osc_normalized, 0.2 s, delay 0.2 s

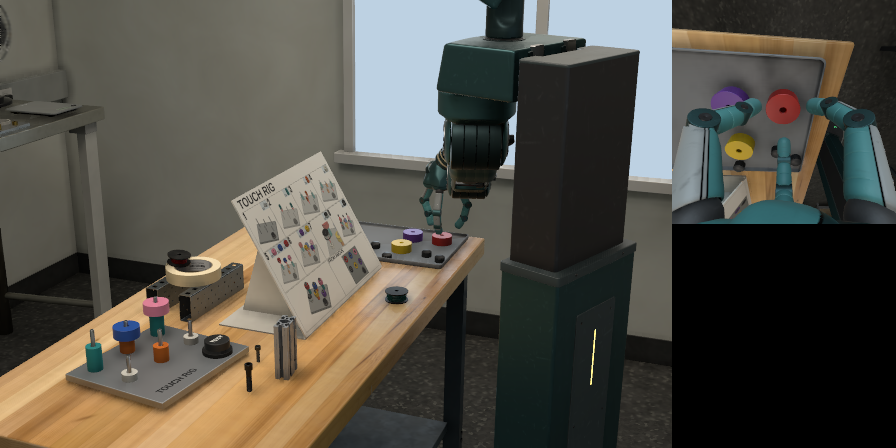R 511 -446 55, -1 0 -100, -100 7 1, 61, tips 0 -39 152, 33 19 153, -33 19 153. Base. Camera -904 1291 780, 68 -66 -31, -70 -72 -1

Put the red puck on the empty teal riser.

[-0.001, -0.001, -0.056, 0.000, 0.000, 0.000, 0.59, 0.000, 0.053, 0.000, -0.050, -0.029, -0.003, 0.045, -0.022, -0.003, 0.000, 0.000, 0.000]
